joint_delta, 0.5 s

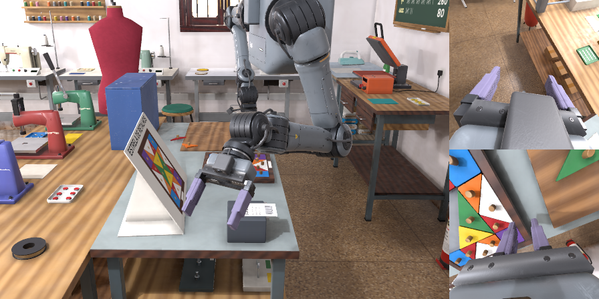R joints -5 91 -86 131 -2 -42 -63, 20 -386 910, -5 -4 -100, -43 -90 5, 30. L joints -24 -5 41 134 -1 -64 16, 306 563 1096, 49 59 -64, 77 -64 0, 94. Torso joints 597. Base. Camera 388 1268 1489, -14 -93 -34, -99 16 0

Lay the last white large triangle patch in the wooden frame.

R479591470362523708856500 L499500500500501500499500 B500500500
